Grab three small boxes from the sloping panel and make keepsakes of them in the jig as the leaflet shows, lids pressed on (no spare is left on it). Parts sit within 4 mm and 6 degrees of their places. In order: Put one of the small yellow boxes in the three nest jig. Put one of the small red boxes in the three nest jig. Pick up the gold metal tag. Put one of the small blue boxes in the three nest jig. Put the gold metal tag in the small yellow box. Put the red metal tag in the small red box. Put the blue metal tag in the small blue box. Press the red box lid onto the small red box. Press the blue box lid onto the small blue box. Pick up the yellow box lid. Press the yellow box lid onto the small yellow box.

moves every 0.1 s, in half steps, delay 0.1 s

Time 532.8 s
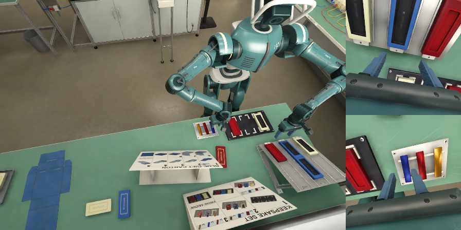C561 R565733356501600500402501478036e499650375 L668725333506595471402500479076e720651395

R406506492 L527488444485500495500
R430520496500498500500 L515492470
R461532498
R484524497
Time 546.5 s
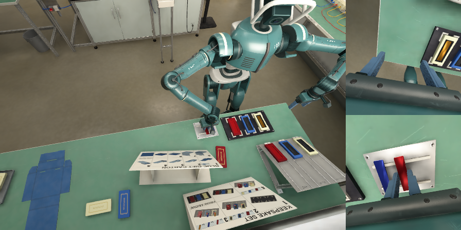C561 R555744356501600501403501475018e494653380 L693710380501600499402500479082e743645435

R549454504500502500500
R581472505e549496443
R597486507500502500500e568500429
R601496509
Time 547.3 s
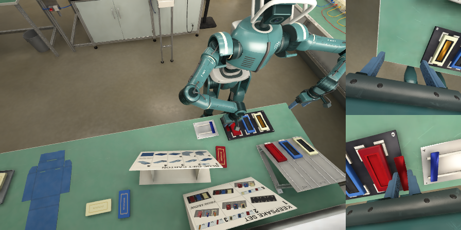C561 R590736359500600500403500478018e518654360 L693710380501600499402500479082e743644435

R568518508501502498500
R538532503e542518488
R513524499
R503508499
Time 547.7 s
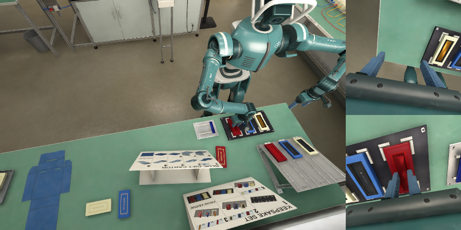C561 R603740360501600500402501479018e533659355 L693710380501600499402500479082e743644435

hold
hold
R499498497
hold
R499500497
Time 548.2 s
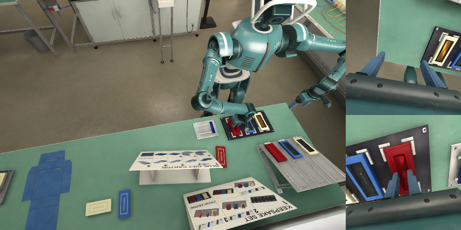C561 R603740360501600500402501479018e533659354 L693710380501600499402500479082e743644435

R499506497
hold
hold
hold
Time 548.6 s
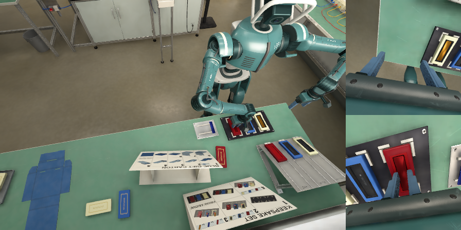C561 R603741359501600500402501479018e533659355 L693710380501600499402500479082e743644435

R500500500500500500514
R500500500500500500512
hold
hold
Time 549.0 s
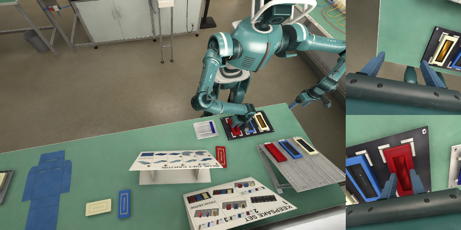C561 R603741359501600500402501479030e533659355 L693710380501600499402500479082e743644435

R497484501
R493456501
R471446501500500500505
R437462499500502500500
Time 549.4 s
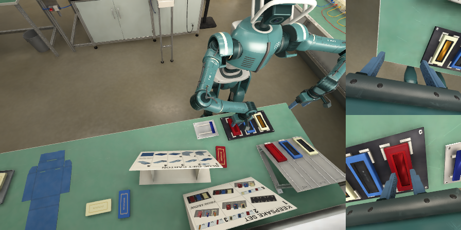C561 R602735359501600500402501479030e531657355 L693710380500600499402500479082e743644435

R411482498
R400498498500504500500
R400506498
R399508497501502503500
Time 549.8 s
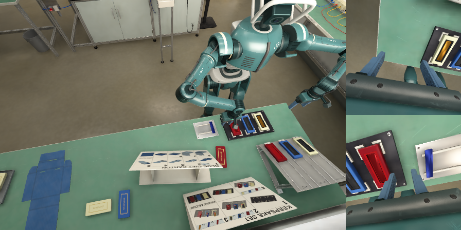C561 R582731359502600500402501481035e513652363 L693710380500600499402500479082e743644435

R415516500501502503500
R445532502500502500500
R473532501
R492516499
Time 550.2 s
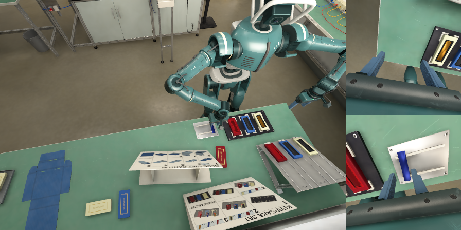C561 R566736359501600500402501482035e499652375 L693710380501600499402500479082e743644435

hold
R500500500
hold
R500508500
R501524498e511504490
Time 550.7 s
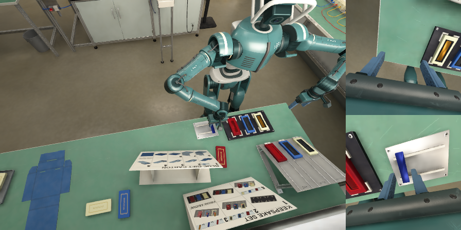C561 R566738359501600500402501482035e499653375 L693710380501600499402500479082e743644435

R500534496
R500530496
R500520500
R500508500
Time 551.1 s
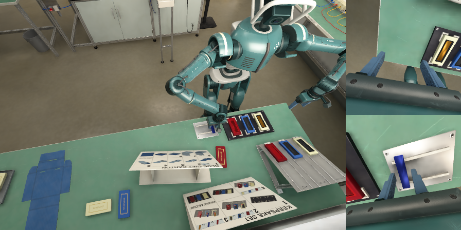C561 R566744358501600500402501482035e501655373 L693710380501600499402500479082e743645435

hold
hold
R500500500502500501473
hold
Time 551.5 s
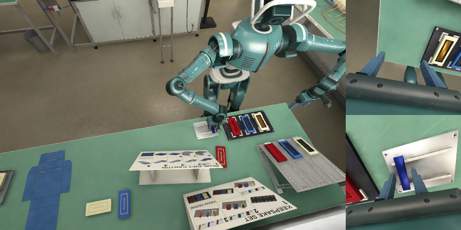C561 R566745358501600500402501482035e501655373 L693710380501600499402500479082e743645435

hold
hold
hold
hold
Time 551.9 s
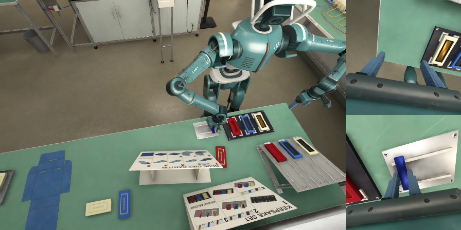C561 R566745358500600501402501482018e501655373 L693710380501600499402500479082e743645435

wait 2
R505472502
R515446505
R548452506
R582474507500500500500
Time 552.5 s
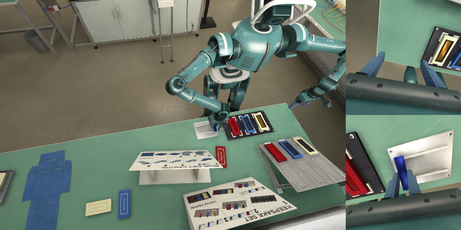C561 R568737359501600501402501483018e501653373 L693710380501600499402500479082e743645435

R600488506
R603496508498498499500e592510440
R606500511e598510447
R605500513e600514456
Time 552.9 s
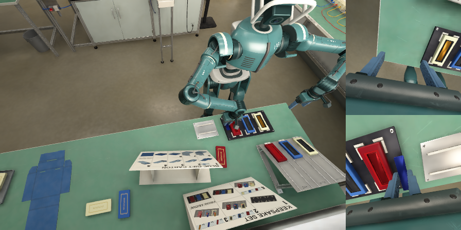C561 R590735361500600500402500482018e517655361 L693710380501600499402500479082e743645435

R603500514501498498500e600516465
R601500514
R602500512
R596502511498498499500
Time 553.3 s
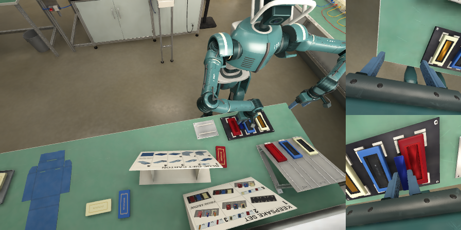C561 R613735364501600500402501481018e540658352 L693710380501600499402501479082e743645435

R569518506
R539532502
R515524500
hold
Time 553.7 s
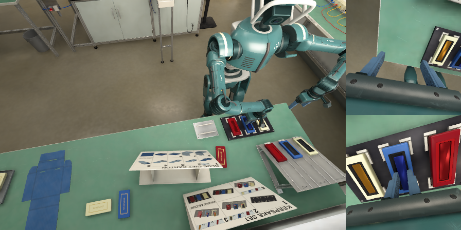C561 R627740365501600500402501480018e556662351 L693710380501600499402500479082e743645435

hold
R498500499
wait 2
R503500499502500501500
R505502498
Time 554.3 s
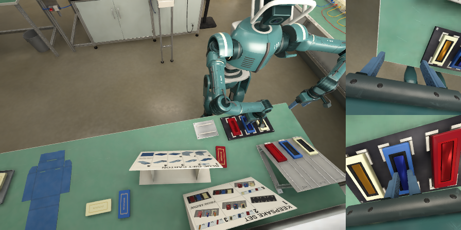C561 R627740365501600499402501480018e556663352 L693710380501600499402500479082e743645435

R505504498
R501506498
hold
R500502500
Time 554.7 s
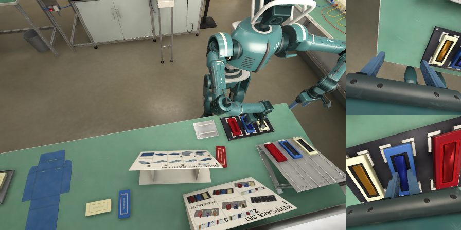C561 R627741364501600500402501480018e557663352 L693710380501600499402500479082e743645435

hold
hold
R500500500500500500515
R500500500500500500512
hold
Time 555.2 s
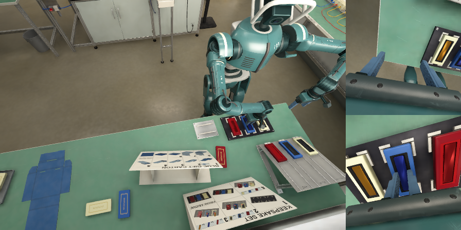C561 R627741364501600500402501480022e557663352 L693710380501600499402500479082e743645435

hold
R500496500
R499470497
R493446491500500500540
